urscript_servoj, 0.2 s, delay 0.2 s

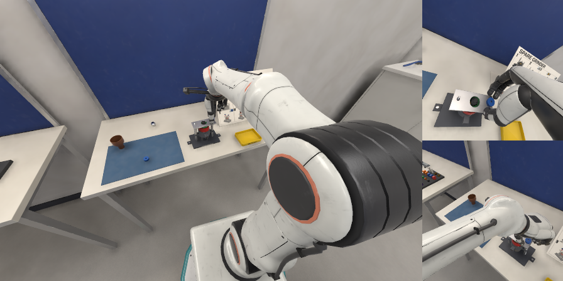R joints 0 -6 110 -26 48 11, 603 -16 149, 0 0 -100, 96 -27 0, 36, tips 22 38 176, 34 95 178, 9 95 178, -14 57 94, -30 56 84. Torso joints 364. Camera 19 136 592, 68 -17 -72, -25 -97 0
servoj([0.0055, -0.1095, 1.9214, -0.4592, 0.8321, 0.1878])
rq_move(188)
set_thumb([0.022, 0.038, 0.176])
set_index([0.034, 0.095, 0.178])
set_middle([0.009, 0.095, 0.178])
set_ring([-0.014, 0.057, 0.094])
set_little([-0.030, 0.056, 0.084])
set_torso([0.364])

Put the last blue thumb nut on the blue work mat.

servoj([-0.1128, -0.0574, 1.8690, -0.8451, 1.0622, 0.7284])
set_thumb([0.021, 0.037, 0.176])
set_index([0.034, 0.094, 0.178])
set_ring([-0.014, 0.057, 0.093])
